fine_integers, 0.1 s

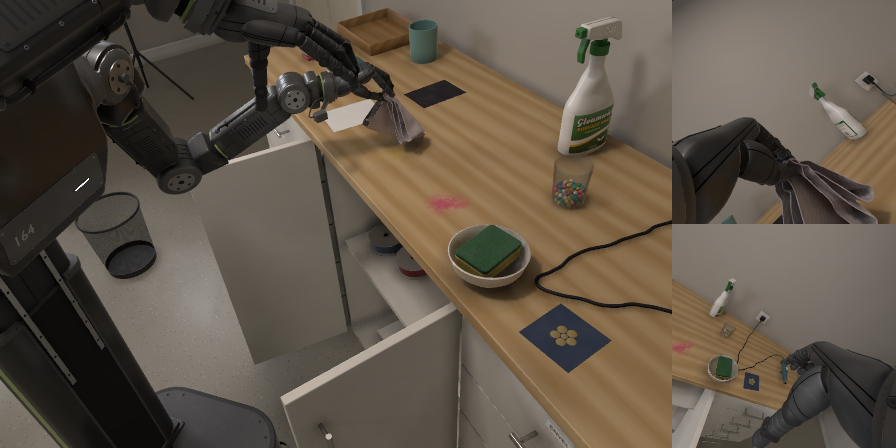R 521 63 1303, 16 8 -98, 89 43 17, 81, tips 13 -10 103, 18 89 104, 3 90 105, -11 90 102, -24 88 86. L 436 594 1013, 64 41 -65, -55 -35 -76, 0, tips 13 -31 106, 18 -44 106, 3 -44 107, -11 -38 103, -23 -40 92. Camera 773 -417 1562, -35 69 -64, 93 35 -13
52129,6303,130264,16174,25746,2256,8060,1255,-1045,10326,1773,8907,10424,333,8967,10526,-1053,8998,10215,-2365,8789,8573,43593,59423,101338,-20511,11237,-5151,4,1276,-3092,10585,1820,-4360,10595,284,-4350,10717,-1098,-3773,10260,-2275,-4026,9207

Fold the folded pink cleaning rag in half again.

52130,6308,130259,16146,25742,2246,8060,1252,-1034,10330,1776,8898,10428,330,8961,10529,-1056,8989,10218,-2367,8783,8577,41703,57419,97690,-19998,10986,-5358,0,1414,-4795,9992,1655,-3522,10312,346,-3763,10413,-1093,-3842,10252,-2314,-4055,9205
